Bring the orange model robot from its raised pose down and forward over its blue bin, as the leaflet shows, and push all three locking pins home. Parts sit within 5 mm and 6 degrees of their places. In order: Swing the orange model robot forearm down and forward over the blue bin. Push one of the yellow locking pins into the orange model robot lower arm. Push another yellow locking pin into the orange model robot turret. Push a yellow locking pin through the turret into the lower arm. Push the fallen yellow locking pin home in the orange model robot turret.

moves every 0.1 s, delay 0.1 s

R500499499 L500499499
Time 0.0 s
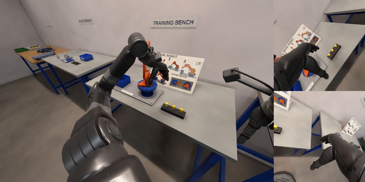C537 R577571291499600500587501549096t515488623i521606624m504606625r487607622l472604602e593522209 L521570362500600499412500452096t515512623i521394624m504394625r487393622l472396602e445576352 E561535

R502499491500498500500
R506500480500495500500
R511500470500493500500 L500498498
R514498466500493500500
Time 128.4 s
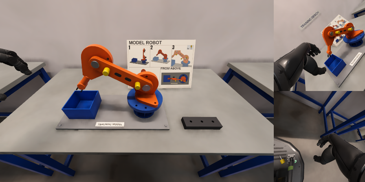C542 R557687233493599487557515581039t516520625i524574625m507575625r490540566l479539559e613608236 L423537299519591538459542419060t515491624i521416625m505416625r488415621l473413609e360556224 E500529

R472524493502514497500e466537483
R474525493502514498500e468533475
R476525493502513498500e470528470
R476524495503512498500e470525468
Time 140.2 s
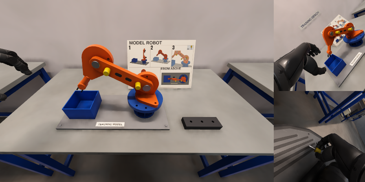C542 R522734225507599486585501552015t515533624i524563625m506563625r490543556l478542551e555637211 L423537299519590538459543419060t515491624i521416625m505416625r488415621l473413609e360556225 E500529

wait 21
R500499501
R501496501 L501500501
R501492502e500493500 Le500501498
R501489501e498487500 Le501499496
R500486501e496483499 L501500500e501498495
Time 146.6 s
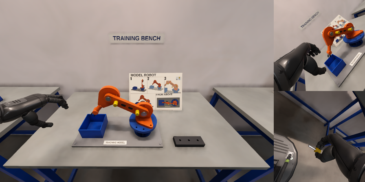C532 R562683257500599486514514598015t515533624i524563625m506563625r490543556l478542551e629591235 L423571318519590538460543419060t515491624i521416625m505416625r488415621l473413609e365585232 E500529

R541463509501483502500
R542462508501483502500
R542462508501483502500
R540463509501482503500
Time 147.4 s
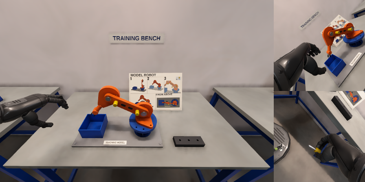C533 R595654264501599489466510593015t516533624i523563625m506563625r490543556l478542551e633535217 L423571317518590538460543419060t515491624i521416625m505416625r488415621l473413609e366585231 E500529

R543462507500483503500
R537463509501483502500
R523462516504483501500
R509462523507483501500
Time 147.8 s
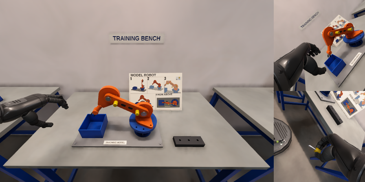C532 R611639267501600491445508583015t516533624i523563625m506563625r490543556l478542551e628530203 L423571317518590538460543419060t515491624i521416625m505416625r488415621l473413609e366585232 E500529

R499462527508483500500
R495463528509484500500
R494465530510485500500
R494468531510486500500
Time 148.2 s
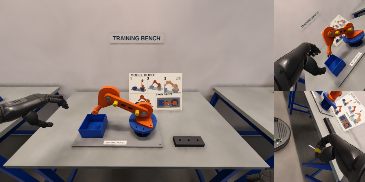C532 R611624278501600503427499569015t516533624i523563625m506563625r490543556l478542551e627530200 L423571317518591538460543419060t515491624i521416625m505416625r488415621l473413609e366584232 E500529

R489472532509486499500
R483477530509487498500t500510497i500494498
R477481529509489498500
R474484527508490498500
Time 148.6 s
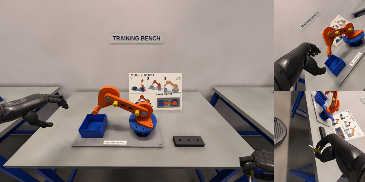C532 R606613290501599516416492554015t516533624i524563625m506563625r490543556l478542551e629533204 L423571317518591538460543419060t515491624i521416625m505416625r488415621l473413609e366584232 E500529

R472486527508491498500
R473487527508492497500
R474486527508492497500
R474486527508491498500
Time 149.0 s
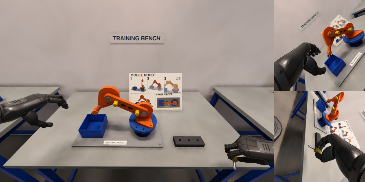C533 R596608301502596527410490542015t516533624i524562625m506563625r490543556l478542551e632536211 L423571317518591538460543419060t515491624i521416625m505416625r488415621l473413609e366585231 E500529

R474486527508491498500e508519521
R474487526507492498500
R474487525507492498500
R477489522507493498500
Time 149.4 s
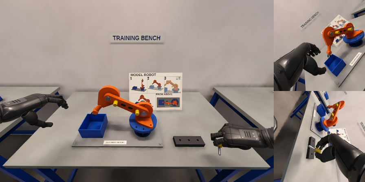C533 R585602311502593537405490530015t516533624i524562625m506563625r490543556l478542551e635544220 L423570317518591538460542419060t515491624i521416625m505416625r488415621l473413609e366584231 E500529

R486494513
R495497505
hold
hold
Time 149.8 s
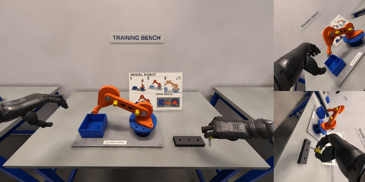C533 R581600315501591542404490525015t516533624i524562625m506563625r490543556l478542551e636547223 L423570317518591538460542419060t515491624i521416625m505416625r488415621l473413609e366584231 E500529

R492500502504497500500
R483500505509495500500
R477499506512494500500
R477498507512495500500
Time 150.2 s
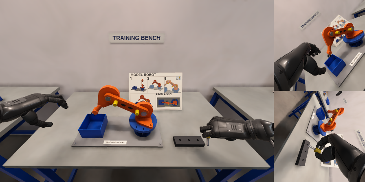C533 R576599317499588548403488520015t516533624i524562625m506563625r490543556l478542551e636548224 L423570317518591538460543419060t515491624i521416625m505416625r488415621l473413609e366584231 E500529

R476497507513494500500
R476497507513494500500
R475498508514494500500
R474499509514493501500
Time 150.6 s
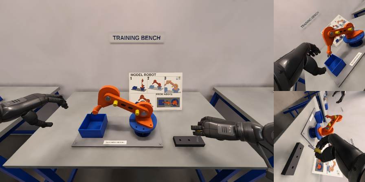C533 R567598320495578563401486510015t516533624i524562625m506563625r490543556l478542551e637552227 L423570317518591538460543419060t515491624i521416625m505416625r488415621l473413609e366584231 E500529

R472498509515493501500
R471497508516493500500
R470498509517493500500
R470498509516492500500
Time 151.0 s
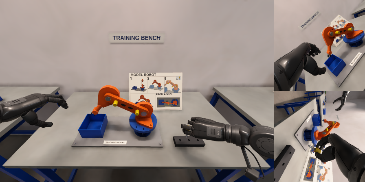C533 R555597323488563577401485497015t516533624i524562625m506563625r490543556l478542551e637560233 L423570317518591538460542419060t515491624i521416625m505416625r488415621l473413609e366584231 E500529

R470499510516492501500
R471499510517492501500
R471499510517492500500
R471498510516493500500e491528521
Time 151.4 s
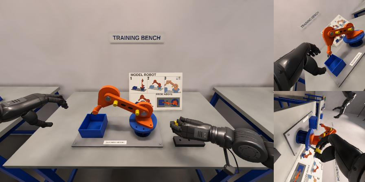C533 R543596327479544587402486483015t516533624i524562625m506563625r490543556l478542551e635571241 L423570317518591538460542419060t515491624i521416625m505416625r488415621l473413609e366584231 E500529

R471498509515493500500
R472499508515493500500
R474500508515493500500
R476499507514494500500
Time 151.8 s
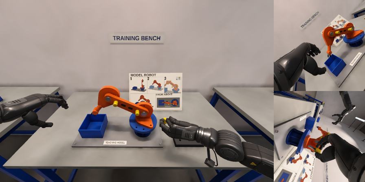C533 R532595331470525592405492471015t516533624i524562625m506563625r490543556l478542551e631581249 L423571317518591538460542419060t515491624i521416625m505416625r488415621l473413609e366585231 E500529

R478499507513494501500e492498523
R479501508512494501500e494485529
R481500508511495500500e494484528
R481500505510495500500
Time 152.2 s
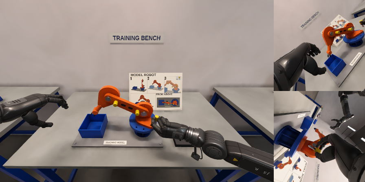C532 R522595334463508593407497463015t516533624i524562625m506563625r490543556l478542551e627579259 L423570317519591538460542419060t515491624i521416625m505416625r488415621l473413609e365584232 E500529

R487500503506497500500
R494499502503498500500
R499499501
hold
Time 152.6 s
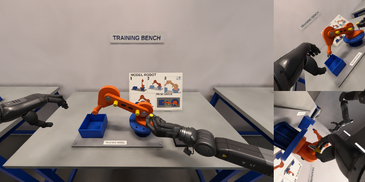C533 R518594335459501591409500459015t516533624i524562625m506563625r490543556l478542551e625578263 L423570317519591538460542419060t515491624i521416625m505416625r488415621l473413609e365584231 E500529

hold
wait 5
R502503499500500499500
R503507499499500498500
R504508499498500497500
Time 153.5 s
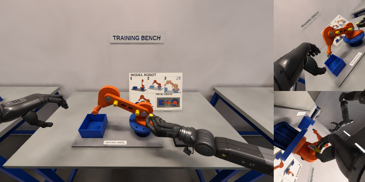C533 R518595335459501591409501459015t516533624i524562625m506563625r490543556l478542551e626578263 L423570317519591538460542419060t515491624i521416625m505416625r488415621l473413609e365584232 E500529

R504507499
R503504499498500499500
R501503499499500499500
hold
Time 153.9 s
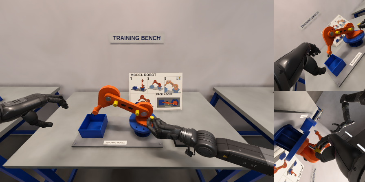C533 R519598334459505591409502459015t516533624i524562625m506563625r490543556l478542551e626577262 L423570317519591538460542419060t515491624i521416625m505416625r488415621l473413609e365584232 E500529

hold
R500499500
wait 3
R500500501
R500501501
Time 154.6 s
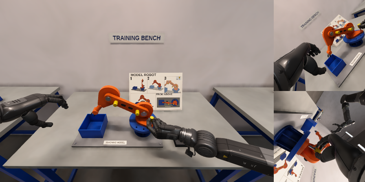C533 R519598334459505591409502459015t516533624i524562625m506563625r490543556l478542551e626577263 L423570317519591538460542419060t515491624i521416625m505416625r488415621l473413609e365584232 E500529

R500502501
R500503501
R501503500
R501503500i498494498m500496499
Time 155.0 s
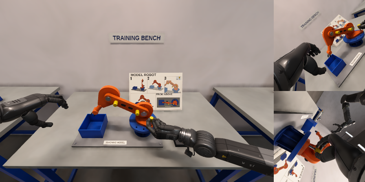C533 R518599335459505591409502459015t516533624i524562625m506563625r490543556l478542551e625577263 L423570317519591538460542419060t515491624i521416625m505416625r488415621l473413609e365584232 E500529

R501502500
R501503500
R501503500
R500502500
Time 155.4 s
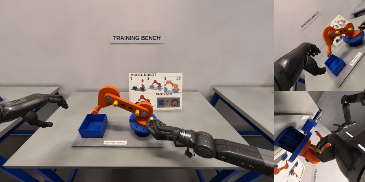C533 R519601334459505591409502459015t515533624i523562625m506563625r490543556l478542551e625578263 L423570317519591538460542419060t515491624i521416625m505416625r488415621l473413609e365584232 E500529

R500501500
hold
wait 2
R501501500
R501503500
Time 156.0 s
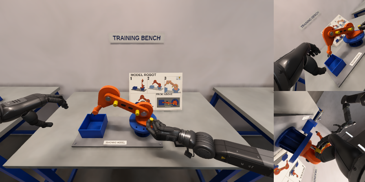C533 R519601334459505591409502459015t515533624i523562625m506563625r490543556l478542551e625578263 L423570317519591538460542419060t515491624i521416625m505416625r488415621l473413609e365584232 E500529

R501504500
R500504500
R500504501
R500503501
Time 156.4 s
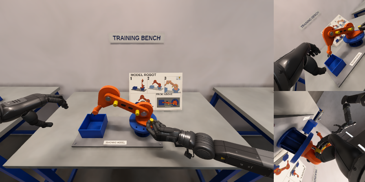C533 R519603334459505591409502459015t515533624i523562625m506563625r490543556l478542551e625578263 L423570317519591538460542419060t515491624i521416625m505416625r488415621l473413609e365584232 E500529

R500502500
R500503500
R500503500
R500503500
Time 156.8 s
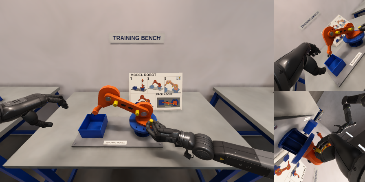C533 R519604335459505591409502459015t515533624i523562625m506563625r490543556l478542551e625579264 L423570317519591538460542419060t515491624i521416625m505416625r488415621l473413609e365584232 E500529

R500502500
hold
hold
R501502501
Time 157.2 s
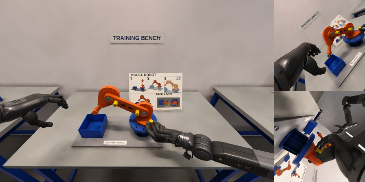C533 R518605335459505591409502459015t515533624i523562625m506563625r490543556l478542551e625579264 L423570317519591538460542419060t515491624i521416625m505416625r488415621l473413609e365584232 E500529

R501503501
R500502500
R500501500
hold
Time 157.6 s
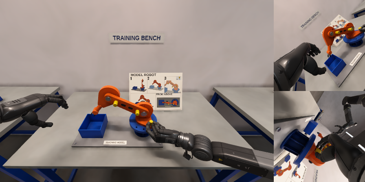C533 R519606335459505591409502459015t515533624i523562625m506563625r490543556l478542551e625579264 L423570317519591538460542419060t515491624i521416625m505416625r488415621l473413609e365584232 E500529

hold
hold
Rt500508498i500496499m500497499
Rt500503500i500499500m500499500
Rt500499500i500501500m500501500
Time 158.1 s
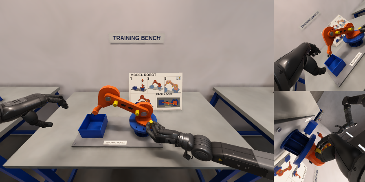C533 R518606335459505591409502459016t515532624i523563625m506563625r490543556l478542551e624579264 L423570317519591538460542419060t515491624i521416625m505416625r488415621l473413609e365584232 E500529

Rt500499500i500501500m500501500
Rt500498500i500502500m500502500
Rt500498500i500503500m500503500
Rt500494500i500505500m500505500r500499501l500499501
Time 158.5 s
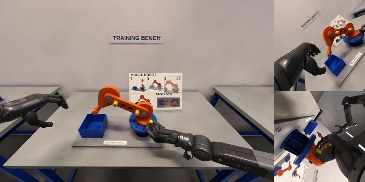C533 R518606335459505591409502459020t515530624i523565625m506565625r490543556l478542551e624579264 L423570317519591538460542419060t515491624i521416625m505416625r488415621l473413609e365584232 E500529

Rr500499502l500500503
Ri500503500m500503500r500498506l500499504
Rt500498500r500499504l501497504
Rr500498506l501498505
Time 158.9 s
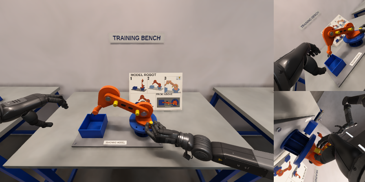C533 R518606335459505591409502459030t515525624i523569625m506569625r490541561l478540555e624579264 L423570317519591538460542419060t515491624i521416625m505416625r488415621l473413609e365584232 E500529

Rr500499505
Rt500499500
Rr500500502l500500502
hold
hold
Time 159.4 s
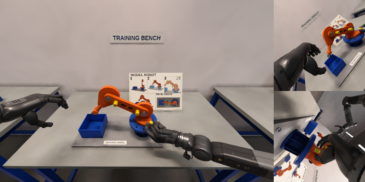C533 R518606335459505591409502459031t515524624i523569625m506570625r490540566l478539560e624579264 L423570317519591538460542419060t515491624i521416625m505416625r488415621l473413609e365584232 E500529

R500496499
R500493499
R501490499
R501489500
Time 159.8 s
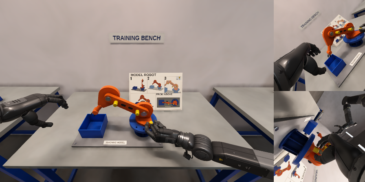C533 R518604334459505591409503459031t515524624i523569625m506570625r490540566l478539560e625579263 L423570317519591538460542419060t515491624i521416625m505416625r488415621l473413609e365584232 E500529

R500487501
R499486502
R500487502
R500488501
